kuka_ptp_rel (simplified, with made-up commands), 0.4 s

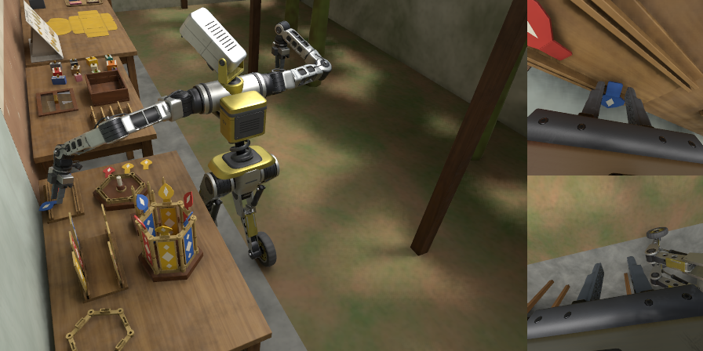R joints 58 83 -32 106 94 -116 -62, 345 -436 296, 0 0 -100, -100 9 0, 39. L joints 83 108 -120 73 74 -53 87, 113 763 42, -17 39 -90, -94 -33 3, 34. Torso joints 373. Base. Camera -1370 711 1233, 65 -42 -63, -50 -86 5

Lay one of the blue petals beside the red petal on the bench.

L: PTP_REL {A1 0.03, A2 -0.35, A3 -0.49, A4 -0.48, A5 0.33, A6 0.40, A7 -0.08}
L: GRIP(32.2)
